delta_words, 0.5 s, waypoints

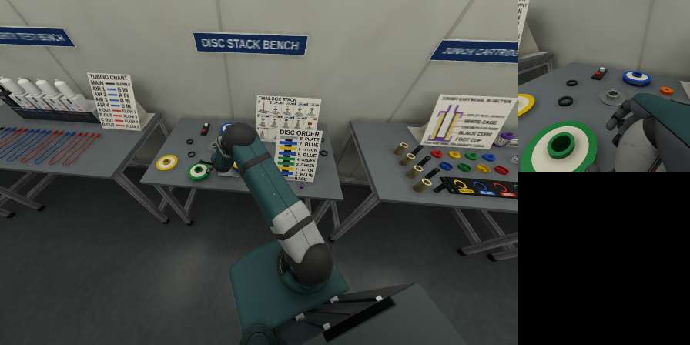R -289 760 642, -60 80 5, 9 1 100, 35, tips 15 12 111, 15 82 112, 6 43 74. Base. Camera 850, 0 79 62, 100 0 0

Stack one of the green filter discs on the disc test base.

R left 56 down 21 away 18 tipaway 1 ccw 3 tipleft 1 open 1t500500501i500500500m500501500 B500500500
